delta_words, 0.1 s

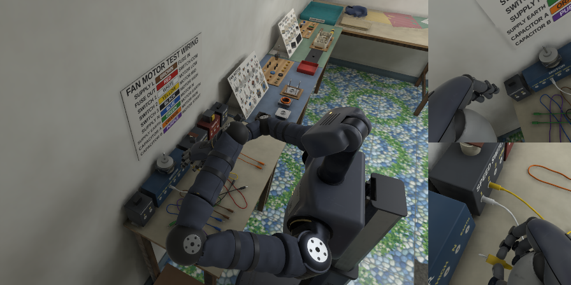R -77 1074 892, -54 83 -12, 43 39 81, 1, tips 18 35 106, 20 55 108, 7 46 62, -10 43 56, -22 42 50. L -27 719 616, 0 100 0, 93 0 -37, 96, tips 15 12 123, 21 -106 124, 4 -106 125, -13 -107 122, -28 -104 102. Camera 1166, 1 70 71, 100 -1 0

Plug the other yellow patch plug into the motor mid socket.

R left 29 down 22 near 26 tipnear 1 tipleft 1 close 1t502511495i501490494m500500500r500500500l500500500 L right 0 tipaway 0
